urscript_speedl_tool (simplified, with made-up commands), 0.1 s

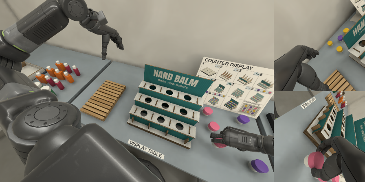R 395 529 145, 11 96 27, -93 0 38, 43, tips 15 18 124, 24 76 125, 6 76 126, -10 41 57, -22 41 52. L -114 258 474, 1 100 0, -61 0 -79, 96, tips 15 12 123, 21 -106 124, 4 -106 125, -13 -107 122, -28 -104 102. Base. Head 38 49. Camera 1474, 0 75 66, 100 0 0

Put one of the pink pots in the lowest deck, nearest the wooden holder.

right: speedl(in_tool([0.000, 0.000, 0.000, 0.00, 0.00, 0.00]), a=5)
right: rq_move(180)
right: set_thumb([0.000, 0.000, 0.000])
right: set_index([0.000, 0.000, 0.000])
right: set_middle([0.000, 0.000, 0.000])
right: set_ring([0.000, 0.000, 0.000])
right: set_little([0.000, 0.000, 0.000])
left: speedl(in_tool([0.000, 0.000, 0.000, 0.00, 0.00, 0.00]), a=5)
left: rq_move(0)
left: set_thumb([0.000, 0.000, 0.000])
left: set_index([0.000, 0.000, 0.000])
left: set_middle([0.000, 0.000, 0.000])
left: set_ring([0.000, 0.000, 0.000])
left: set_little([0.000, 0.000, 0.000])
set_base([0.000, 0.000, 0.00])
set_head([0.00, 0.00])
